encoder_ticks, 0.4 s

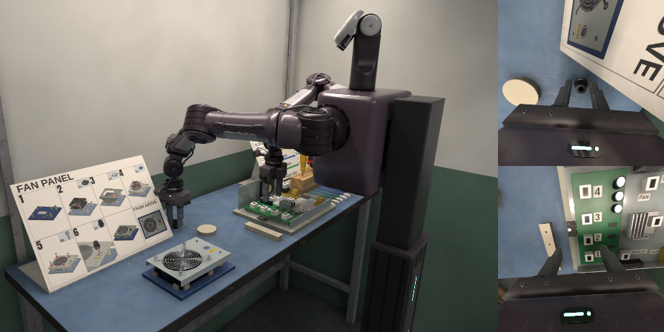R joints 104 18 -111 115 -70 5 6, 367 -30 113, 0 0 -100, -1 -100 0, 70. L joints 91 24 -122 60 -62 17 49, 601 236 26, 0 0 -100, 99 17 0, 34. Torso joints 733. Base. Camera -387 1042 622, 60 -74 -29, -77 -64 3
3226,2254,787,3359,1256,2102,2116,70,3088,2326,655,2727,1340,2236,2601,34,733,0,0,2048

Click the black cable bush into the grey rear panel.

3226,2254,787,3359,1256,2102,2116,70,3091,2328,656,2731,1338,2235,2601,9,733,0,0,2048
